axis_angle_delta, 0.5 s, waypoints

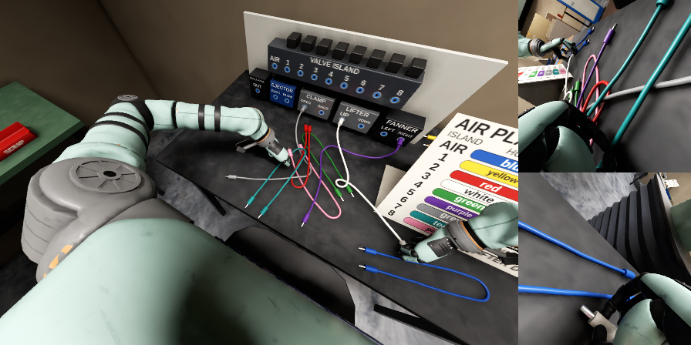R 331 -255 11, 20 18 -96, -86 50 -9, 2, tips 14 29 90, 16 48 92, 5 38 53. L 420 151 5, 25 -9 -96, 15 99 -5, 0, tips 14 -30 91, 16 -44 92, 5 -37 54. Base. Head 30 56. Camera 101 35 535, 40 28 -87, 50 -87 -5

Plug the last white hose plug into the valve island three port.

right position: 0.0 0.0 0.0; gripper: 0.0; thumb: 0.3 1.7 -1.1; index: 0.3 -1.5 -0.9; middle: 0.0 0.0 0.0
left position: 0.1 3.4 1.1; rotation: 0.00 0.00 1.00 9.7; gripper: 0.1; thumb: 0.1 -0.8 -0.4; index: 0.1 0.7 -0.4; middle: 0.0 -0.1 -0.1
base: 0.0 0.0 0.0
